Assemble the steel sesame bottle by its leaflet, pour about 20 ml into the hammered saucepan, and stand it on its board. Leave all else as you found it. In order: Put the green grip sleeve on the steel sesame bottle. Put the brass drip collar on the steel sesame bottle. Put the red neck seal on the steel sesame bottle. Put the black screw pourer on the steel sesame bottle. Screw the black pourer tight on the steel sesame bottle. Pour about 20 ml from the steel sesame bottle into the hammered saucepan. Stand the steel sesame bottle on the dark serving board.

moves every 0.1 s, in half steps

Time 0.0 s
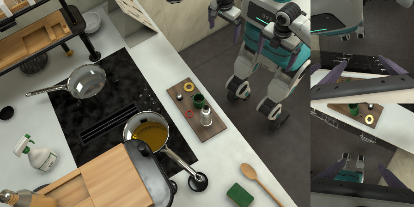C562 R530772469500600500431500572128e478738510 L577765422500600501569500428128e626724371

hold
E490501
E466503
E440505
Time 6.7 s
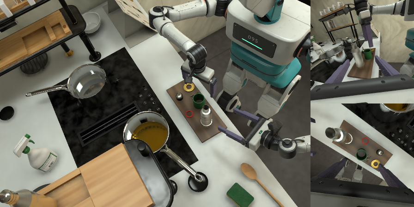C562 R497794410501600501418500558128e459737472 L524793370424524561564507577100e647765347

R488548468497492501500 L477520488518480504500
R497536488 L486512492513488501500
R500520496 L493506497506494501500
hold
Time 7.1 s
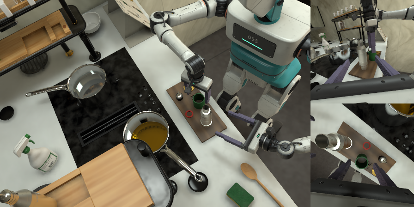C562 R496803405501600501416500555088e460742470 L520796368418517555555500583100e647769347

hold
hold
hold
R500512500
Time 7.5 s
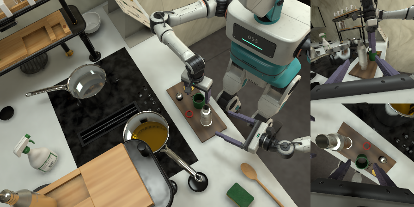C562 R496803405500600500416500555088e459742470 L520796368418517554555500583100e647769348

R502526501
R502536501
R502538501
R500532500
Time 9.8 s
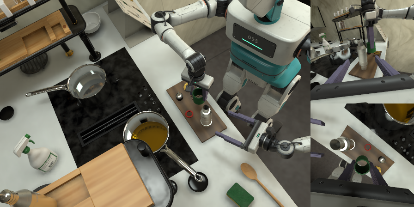C562 R497796403501600500415500553055e462738467 L520796368418517554555500583100e647769347

R510406463500496500500e536436468
R508406462500496500500e543426473
R508406462500496500500e548426476
R509412460499496502500e553432475
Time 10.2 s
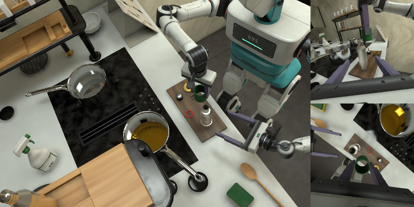C562 R499775395501600501414500551055e471723460 L520796368418517554555500583100e647769347

R511428450497496501500e560442468
R513452442500496500500e565462459
R510482448
R508506462497498501500
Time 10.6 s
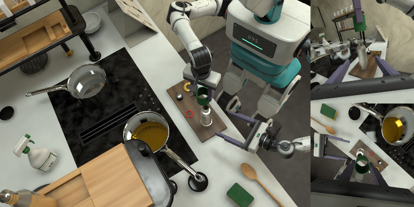C562 R502761382501600502412500548055e484715451 L520796368418517554555500583100e647768348

R503512479
hold
hold
hold
hold
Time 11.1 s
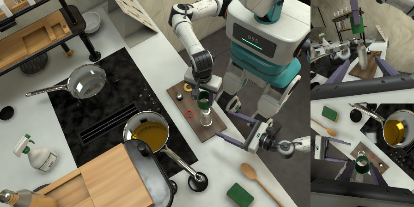C562 R502763380501600500412501547055e485715450 L520796368418517554555500583100e647768348

R504520500
R508540497
R509554495
R508562497
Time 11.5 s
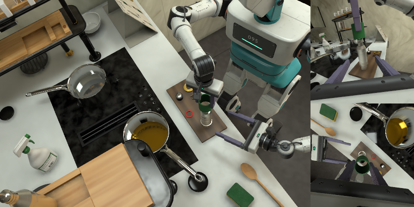C562 R503770379500600500412500547055e483718450 L520796368418517554555500583100e647768348

R504566500
R500564500
R500564500
R500566500
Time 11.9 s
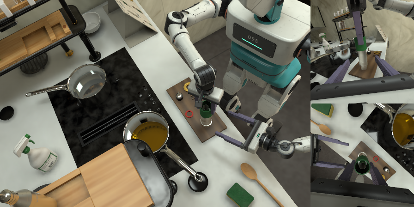C562 R504785379501600500412500547055e479725449 L520796368418517554555500583100e647768348

R502566501
R502564501
R500560500e492522499
R500556500
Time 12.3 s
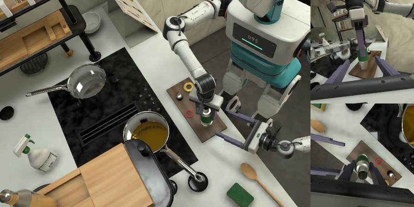C562 R504799379501600500412500547055e476731449 L520796368418517554555500583100e647769348

R500542500
R500530500
R500524500
R500524500
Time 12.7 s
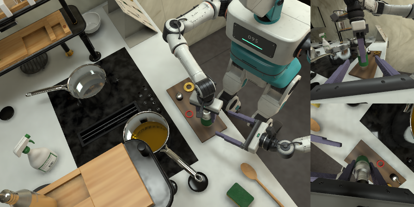C562 R504805379501600500412501547055e476734448 L520795368418517554555500583100e647768347

R500524500
hold
R500514500
R500504500
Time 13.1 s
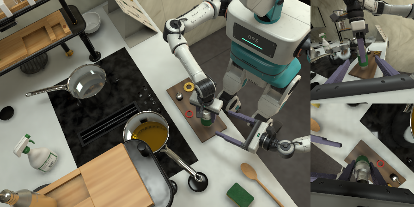C562 R504805379500600500412500547055e476734448 L521796368418517554555500583100e647769348

R500496500
R500490500
R500488500
hold
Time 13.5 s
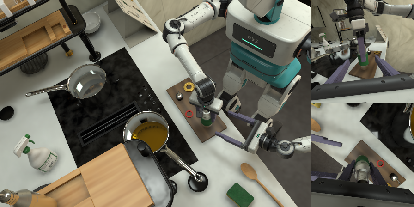C562 R504804379501600500412501547055e476733449 L520796368418517554555500583100e647769347

hold
hold
hold
R502504501
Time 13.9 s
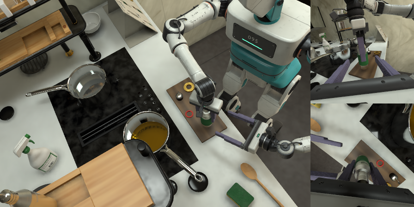C562 R504804379501600500412501547055e476733449 L520796368418517554555500583100e647769348

R500512500500500500527
R500510500
hold
R500504500500502500500
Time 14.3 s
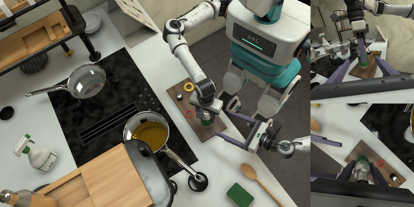C562 R504805379501600500412501547059e476734448 L520796368418517554555500583100e647769348

hold
hold
hold
R509498519500498500500
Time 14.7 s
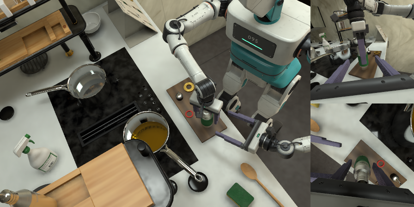C562 R504806379501600500412501548082e476734448 L520796368418517554555500583100e647769348

R517496540500496500500
R512494567500494500500
R501494586500492500500
R479496589501492498500e455488572 L500500500
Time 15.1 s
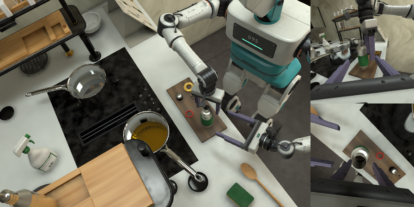C562 R506805390500600500411500545082e469732458 L520796368418517554555500583100e647769347

R461498588503492499500e455492581
R448500586503492499500e457500586
R444502585503492499500e462504590
R444502586502492501500
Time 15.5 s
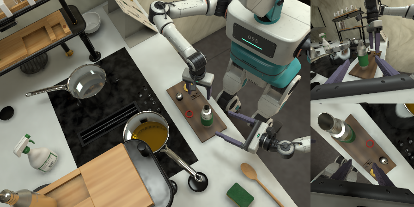C562 R496805411501600499408501539082e459731477 L520796368418517554555500583100e647768348

R444502585502492501500
R451508574502492501500
R461518562503492499500
R476528538503494499500
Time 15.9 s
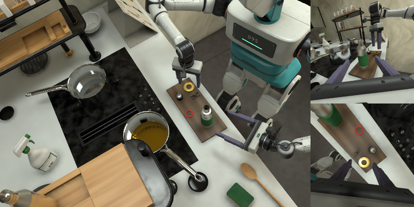C562 R486807428501600499405501533082e455735497 L520796368418517554555500583100e647769348

R489530515502496501500
R498520504
hold
R500500500
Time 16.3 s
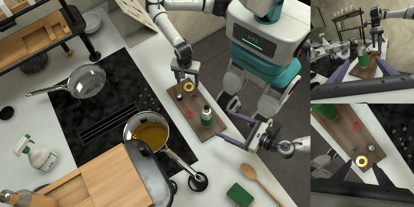C562 R485811430501600500405500531082e454738498 L520796368418517554555500583100e647768348

hold
hold
R500512500
R502526501
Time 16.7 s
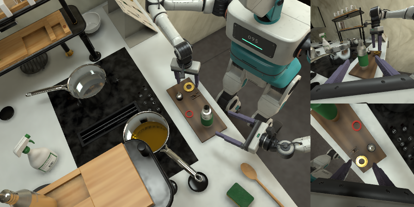C562 R484812430500600500405500531082e454738498 L520796368418517554555500583100e647768348

R502534501
R500534500e499510493
R500528500e500504496
R500520500500500500460
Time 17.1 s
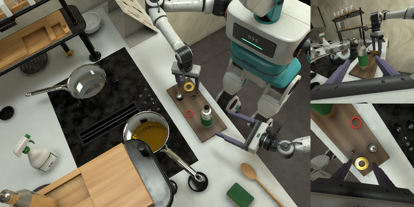C562 R485819430501600501405500531082e454740497 L520796368418517554555500583100e647768348

R502512501500500500460
R500504500500502500460
R500500500500502500460
R500500500500500500460
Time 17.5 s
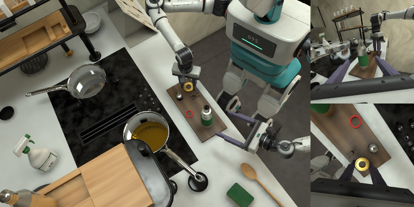C562 R485820430501600501405500532052e453741497 L520796368418517554555500583100e647768348

R500500500500500500490
R500500500500500500490
R500500500500500500490
hold
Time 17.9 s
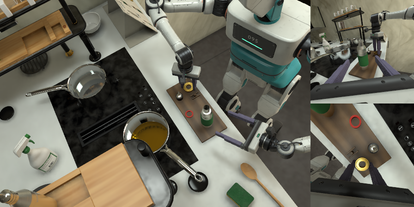C562 R485820430501600501405500532052e453741497 L520796368418517554555500583100e647768348

hold
hold
hold
hold
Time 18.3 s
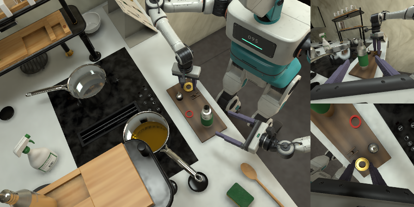C562 R485820430501600501405500532052e453741497 L520796368418517554555500583100e647768348

R500478500500504500500
R503452499500510500500
R509430484500516500500
R514418465500522500500
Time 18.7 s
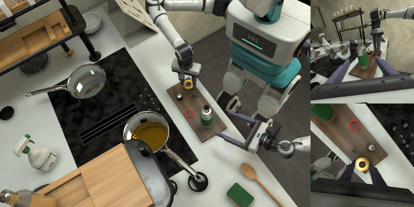C562 R485811429501600500408501539052e454737497 L520796368418517554555500583100e647768348

R520418445500522500500
R526424433500522500500e524452432
R528428427500522500500e530450428
R528430427500522500500
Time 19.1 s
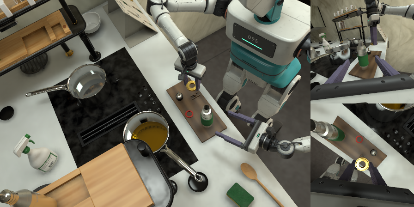C562 R491794415501600501416500554052e459727483 L520796368418517554555500583100e647768348

R528430427500522500500
R527430426497522501500
R527434425497522501500
R528442423500522500500
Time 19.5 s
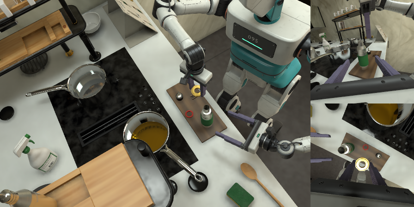C562 R496780401500600500425500566052e469719467 L520796368418517554555500583100e647768348

R531464415500522500500
R531488415497522501500e562490431
R526506433497518501500
R515514456497512501500
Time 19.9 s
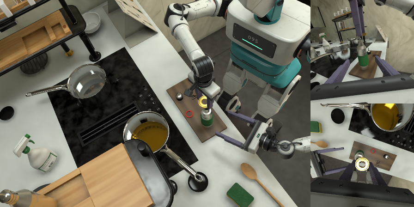C562 R503774383501600501437500577052e481717452 L520796368418517554555500583100e647769348

R505514478497506501500
R499508493
R500504500
R499504502
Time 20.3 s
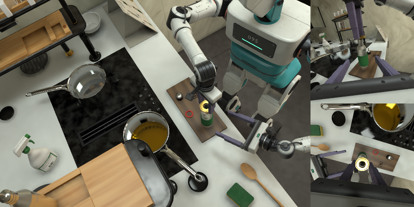C562 R504776379500600500440500580052e483718450 L520796368418517554555500583100e647769348

hold
R500502500
hold
hold
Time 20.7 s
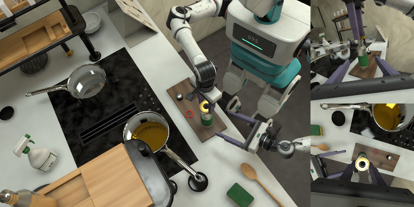C562 R504777379500600500440500580052e482718450 L520796368418517554555500583100e647769348

hold
R502500501
hold
R502502501
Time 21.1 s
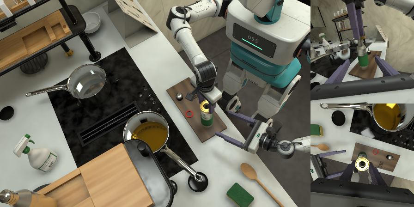C562 R504777379500600500440500580052e482718450 L520796368418517554555500583100e647769348

R502506501
R499508502
R499508502
R500506500
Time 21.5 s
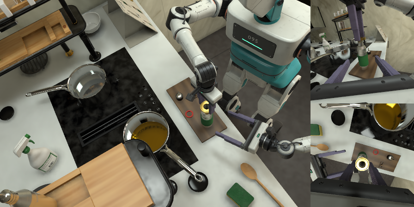C562 R504778379500600500440500580052e482719450 L520796368418517554555500583100e647769348

hold
hold
hold
hold
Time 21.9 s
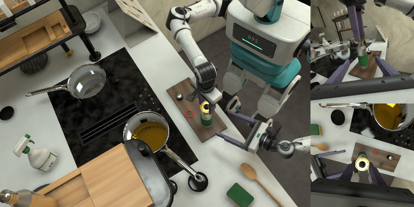C562 R504779379500600500440500580052e482719450 L520796368418517554555500583100e647769348

R500514500
R500528500
R498532499
R499526502500500500522
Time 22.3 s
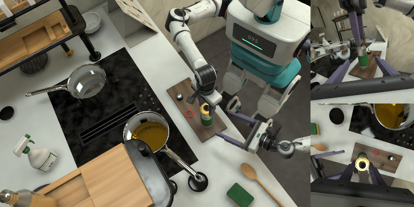C562 R504784379500600500440500580052e481721450 L520796368418517554555500583100e647769348

R500514500
R501504498500502500500
hold
hold
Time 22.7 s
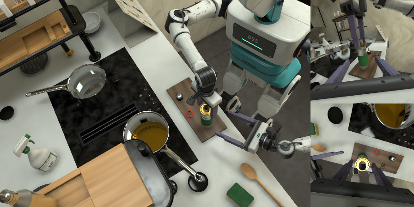C562 R504786379500600500441500580074e480722450 L520796368418517554555500583100e647769348

hold
R499480502500504500500
R495458502500508500492
R478444510500514500500
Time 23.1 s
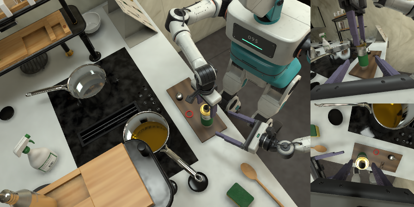C562 R504781379500600500443500582074e481720450 L520796368418517554555500583100e647769348

R459442523500520500500
R436458535500522500500
R424486542500522500500
R432524539500524500500e459504547
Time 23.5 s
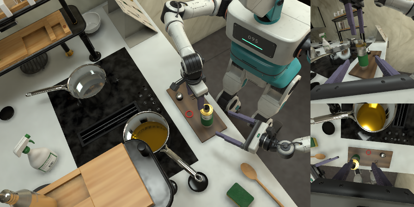C562 R491772386500600499457501590074e475717459 L520796368418517554555500583100e647769348

R447558531502524501500e463516538
R471580515502522501500e471528520
R489592504500520500500e478534505
R497596501500520500500e483536499
